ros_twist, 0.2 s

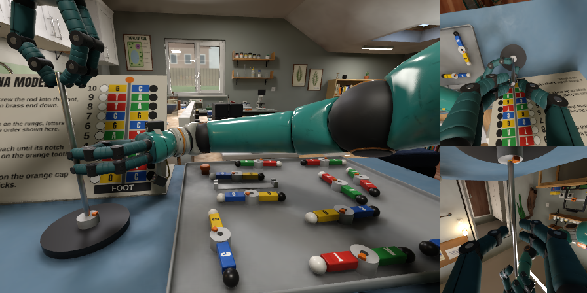R 529 41 125, -30 95 1, -95 -30 0, 16, tips 0 -17 145, 12 17 147, -12 16 147. L 532 46 243, 0 1 -100, 45 89 0, 15, tips 0 16 145, 12 -16 146, -12 -15 146. Base. Head -24 15. Camera 190 -38 217, 88 -39 -26, -40 -91 0

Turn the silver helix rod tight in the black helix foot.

right_twist: {linear: {x: 0.000, y: 0.000, z: 0.000}, angular: {x: 0.00, y: 0.00, z: 0.00}}
right_gripper: {position: 0.017}
right_thumb: {thumb_x: 0.000, thumb_y: 0.000, thumb_z: 0.000}
right_index: {index_x: 0.000, index_y: 0.000, index_z: 0.000}
right_middle: {middle_x: 0.000, middle_y: 0.000, middle_z: 0.000}
left_twist: {linear: {x: 0.000, y: 0.014, z: -0.002}, angular: {x: 0.00, y: -0.02, z: 1.86}}
left_gripper: {position: 0.015}
left_thumb: {thumb_x: 0.000, thumb_y: 0.000, thumb_z: 0.000}
left_index: {index_x: 0.000, index_y: 0.000, index_z: 0.000}
left_middle: {middle_x: 0.000, middle_y: 0.000, middle_z: 0.000}
cmd_vel: {linear: {x: 0.000, y: 0.000}, angular: {z: 0.00}}
head: {pan: 0.00, tilt: 0.00}
